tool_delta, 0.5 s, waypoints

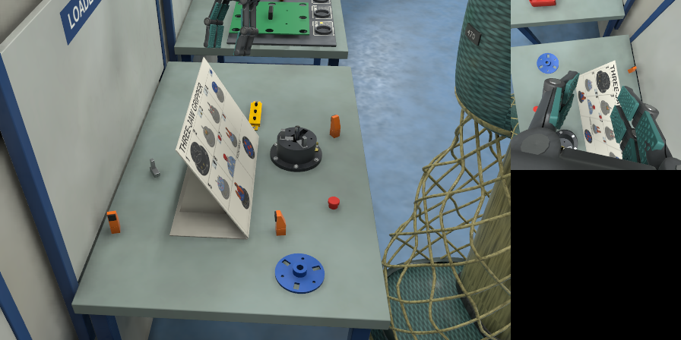R -56 478 984, -21 91 -35, -87 -2 49, 56. Base. Camera 944, 0 63 77, 100 0 0

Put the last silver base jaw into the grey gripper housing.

R478645503520477437500
